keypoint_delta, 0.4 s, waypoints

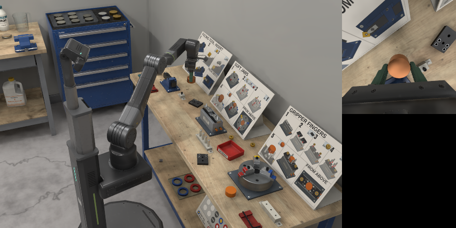R 149 1171 2166, 0 100 0, -12 0 -99, 56. Base. Camera 2168, 1 56 83, 100 -1 0

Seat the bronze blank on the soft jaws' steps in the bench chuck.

R507453477504500489496501511
